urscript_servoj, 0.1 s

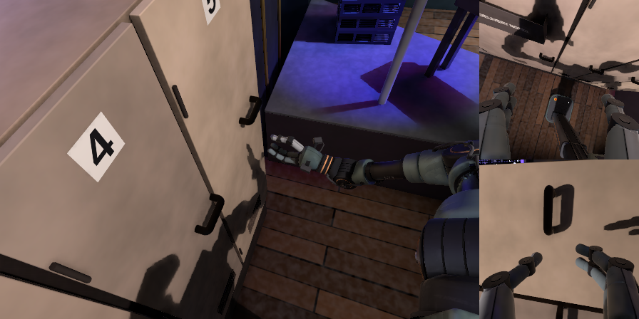R joints -38 56 81 -122 -51 -2, 427 -594 1102, 98 -11 14, 13 -10 -99, 50, tips 0 -35 145, 12 33 146, -12 33 146. L joints 51 112 136 -52 93 -33, 298 328 1477, 39 -7 -92, 21 -96 16, 126, tips 0 75 145, 12 -74 147, -12 -74 147. Torso joints 904. Camera 257 -73 1830, 29 -49 -82, -93 -34 -12
servoj([-0.6644, 0.9722, 1.4157, -2.1317, -0.8916, -0.0317]) # right
rq_move(153) # right
set_thumb([0.000, -0.035, 0.145]) # right
set_index([0.012, 0.033, 0.146]) # right
set_middle([-0.012, 0.033, 0.146]) # right
servoj([0.8987, 1.9515, 2.3732, -0.9160, 1.6196, -0.5728]) # left
rq_move(0) # left
set_thumb([0.000, 0.075, 0.145]) # left
set_index([0.012, -0.074, 0.147]) # left
set_middle([-0.012, -0.074, 0.147]) # left
set_torso([0.904])

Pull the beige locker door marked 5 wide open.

servoj([-0.6017, 0.9663, 1.3667, -2.0427, -0.9049, 0.0123]) # right
servoj([0.8994, 1.9500, 2.3733, -0.9167, 1.6211, -0.5719]) # left
